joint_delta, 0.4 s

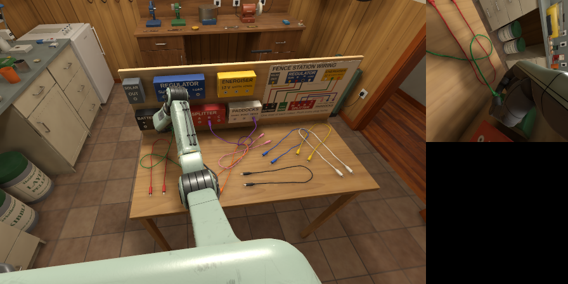R joints -99 52 59 18 -85 -94, -75 757 104, 26 48 -84, -95 -2 -31, 0, tips 23 42 129, 25 69 130, 8 53 78, -13 51 69. Torso joints 624. Base. Head 83 48. Camera 39 78 742, 8 66 -74, 99 -12 0

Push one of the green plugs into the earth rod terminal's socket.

R500507488500506498500t500504498i500495498m500500500r500500500 B500500500
